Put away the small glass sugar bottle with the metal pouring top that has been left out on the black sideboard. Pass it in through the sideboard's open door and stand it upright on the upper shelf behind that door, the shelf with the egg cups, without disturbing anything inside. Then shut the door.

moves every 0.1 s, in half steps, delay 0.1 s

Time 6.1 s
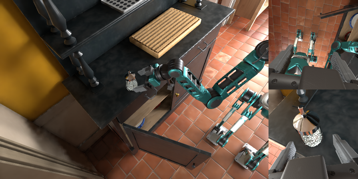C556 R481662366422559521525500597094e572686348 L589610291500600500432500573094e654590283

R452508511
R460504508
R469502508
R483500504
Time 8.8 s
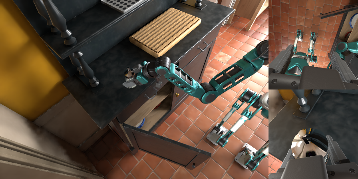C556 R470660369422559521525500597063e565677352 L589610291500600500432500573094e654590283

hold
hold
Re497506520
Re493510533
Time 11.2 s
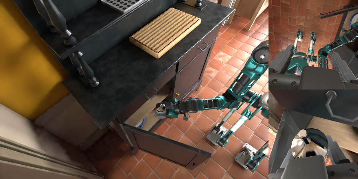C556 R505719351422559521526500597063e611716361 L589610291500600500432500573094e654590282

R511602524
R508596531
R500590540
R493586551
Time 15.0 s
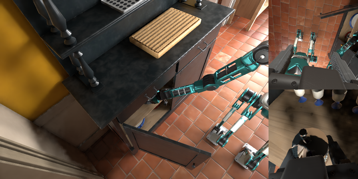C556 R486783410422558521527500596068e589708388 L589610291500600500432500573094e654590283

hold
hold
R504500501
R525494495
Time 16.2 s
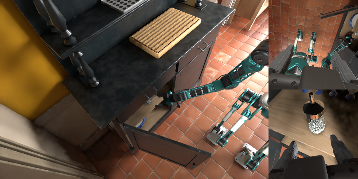C556 R510777400423561521526500597082e621718393 L589610291500600500432500573094e654590283

R495444410496498487500
R495440410498498488500
R502436413497500490500
R510434415497502490494e490502458
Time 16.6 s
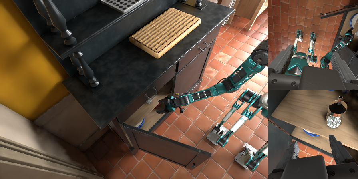C556 R511764379430569518524500597076e621719388 L589610291500600500432500573094e654590283

R514434415497502492500
R516434417497502492494
R518432418497502492500
R518432418499502492494
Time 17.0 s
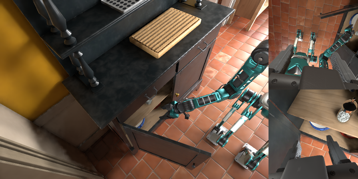C556 R515749360435574517526500597064e619719377 L589610291500600500432500573094e654590282

R518432418499502492500
R517432422497502493494
R517432424497502493500
R519432422499500492494
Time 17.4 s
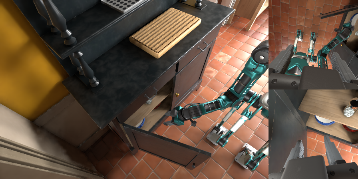C556 R519734342440578517527501596052e615717364 L589610291500600500432500573094e654590282

R522432420499500492500
R520436416497502493494
R513442413497502493500
R499456411499502494494
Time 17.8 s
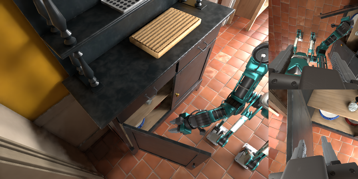C556 R523719324444581516528501596040e610712349 L589610291500600500432500573094e654590282

R485474407
R475496409500500498494
R469516419
R476544440498500500494
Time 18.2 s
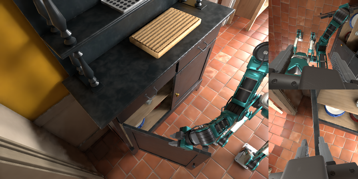C556 R519715304447583517529499596028e603702336 L589610291500600500432500573094e654590282

R488566468
R497568492498498502494
R501556506
R501532506500500500494
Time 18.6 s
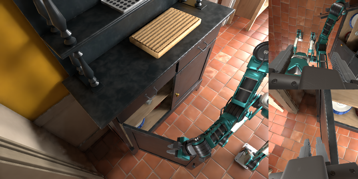C556 R517728298446583516529500596016e601700334 L589610291500600500432500573094e654590282

R502512502500500500500
R500500500500500500497
hold
R500500500500500500497e495504507
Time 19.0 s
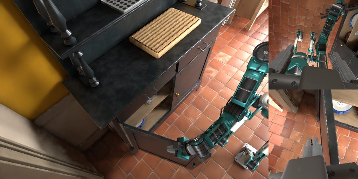C556 R517730299446583516529500596004e602701335 L589610291500600500432500573094e654590282

Re488506514
Re483506520
Re483504520
R506500515
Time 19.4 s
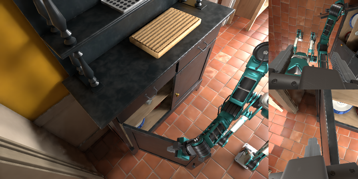C556 R517730299446583516529500596000e600702338 L589610291500600500432500573094e654590283

R514500530
R520500543
R523502552
R527500565500502502500
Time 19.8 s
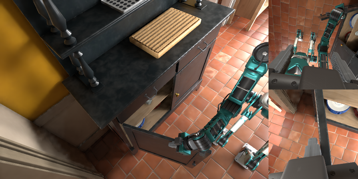C556 R521730306446583516529500596000e602706343 L589610291500600500432500573094e654590283

R530500575
R527500583502502502500
R520502588
R513502589502502502500
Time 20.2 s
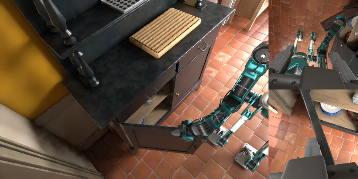C556 R527730323445582517530501596000e609713353 L589610291500600500432500573094e654590283

R513504589502504500500
R507500590502504500500
R501498591502502502500
R493498592502502502500
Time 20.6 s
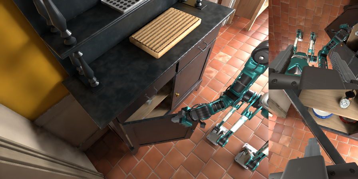C556 R529730343444581518531500595000e615718365 L589610291500600500432500573094e654590283

R487498587
R482498580500502502500
R481498574502504502500
R478498566
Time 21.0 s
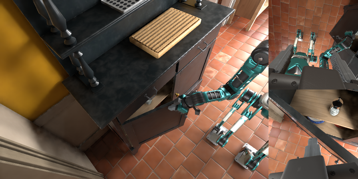C556 R526730361443580519533500595000e617719376 L589610291500600500432500573094e654590283

R475500559
R476502551500500502500
R479502546500502502500
R482502540
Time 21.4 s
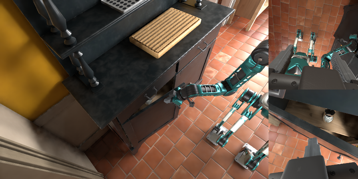C556 R521730374443580520533500594000e615719383 L589610291500600500432500573094e654590283

R483502534
R484500528
R484498526502500502500
R487500522
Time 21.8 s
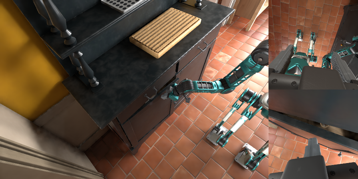C556 R517730381443579521534500594000e613718386 L589610291500600500432500573094e654590283

R489502519500502500500
R492500513
hold
hold
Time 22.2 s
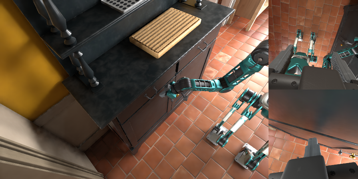C556 R515730385443579521535500594000e611718388 L589610291500600500432500573094e654590283

R519500479500500500514
R539500457500500500540
R542496447e529506484
R541494443500500500540
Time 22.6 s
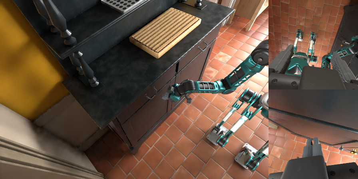C556 R520730379443579521535500594008e614719386 L589610291500600500432500573094e654590283

R541494441500500500540
R539492441500500500540
R531492450500500500540
R524494461500500500540
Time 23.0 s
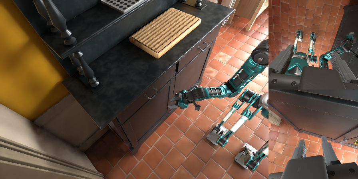C556 R529728366442579521535500594044e620719380 L589610291500600500432500573094e654590282

R513496478500500500540
R503498494500500500536
hold
hold
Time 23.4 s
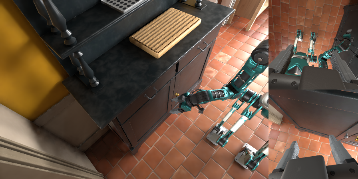C556 R531728362442579521535500594080e621720377 L589610291500600500432500573094e654590282

R500500500
hold
hold
hold
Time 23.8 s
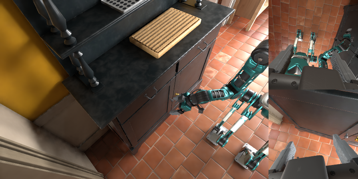C556 R531728362442579521535500594094e621720377 L589610291500600500432500573094e654590282

hold
hold
hold
hold
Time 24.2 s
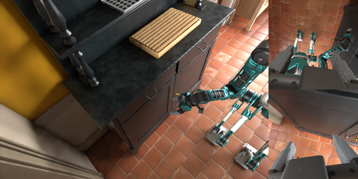C556 R531728362442579521535500594094e621720377 L589610291500600500432500573094e654590282

hold
hold
hold
hold
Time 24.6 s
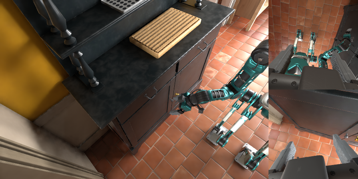C556 R531728362442579521535500594094e621720377 L589610291500600500432500573094e654590282

done
